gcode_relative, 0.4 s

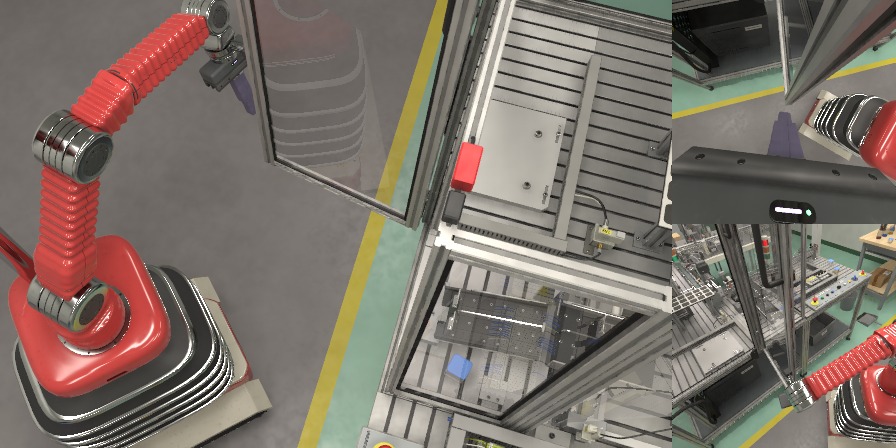R 560 217 151, 12 -33 -94, -93 -38 1, 0. Camera 287 -698 1664, 19 34 -92, 88 -47 0

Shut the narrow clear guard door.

G91 G1 X33.4 Y-28.7 Z-1.1 A-8.7 B-3.9 C-7.8 S0.0
